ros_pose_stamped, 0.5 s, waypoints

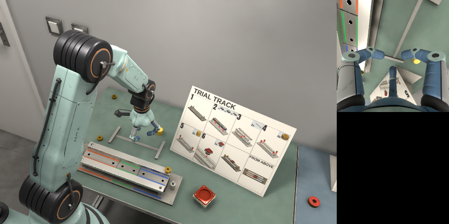R 413 -69 108, -1 0 -100, 98 -18 -1, 40, tips 0 -28 133, 25 14 133, -24 14 133. Base. Camera -270 -376 1011, 67 20 -71, 34 -94 6
pose: {position: {x: 0.4127, y: -0.0691, z: 0.1085}, orientation: {x: -0.769, y: -0.640, z: 0.003, w: 0.005}}
gripper: {position: 0.0404}
thumb: {thumb_x: 0.0000, thumb_y: -0.0282, thumb_z: 0.1325}
index: {index_x: 0.0246, index_y: 0.0140, index_z: 0.1325}
middle: {middle_x: -0.0241, middle_y: 0.0142, middle_z: 0.1326}
base: {forward: 0.0000, left: 0.0000, turn_left: 0.000}

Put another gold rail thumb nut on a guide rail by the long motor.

pose: {position: {x: 0.5505, y: 0.0778, z: 0.0923}, orientation: {x: -0.695, y: -0.719, z: 0.000, w: 0.003}}
gripper: {position: 0.0405}
index: {index_x: 0.0245, index_y: 0.0140, index_z: 0.1326}
middle: {middle_x: -0.0241, middle_y: 0.0146, middle_z: 0.1319}
